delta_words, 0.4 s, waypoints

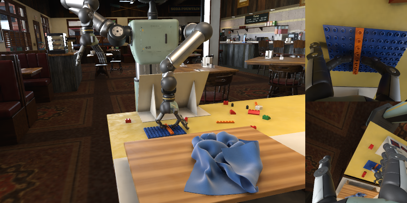R -334 101 1229, 0 100 0, 74 0 67, 126, tips 0 -75 145, 23 74 147, 0 74 147, -23 74 147. L 69 436 1075, -1 100 -1, -98 -1 -22, 21, tips 0 21 127, 23 -91 139, 0 -18 130, -23 -100 131. Base. Camera 450, -1 26 97, 100 3 0

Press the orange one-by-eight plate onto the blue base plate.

R right 0 L up 8 open 1t500500501i500492494m500499501r500498499 B500500500
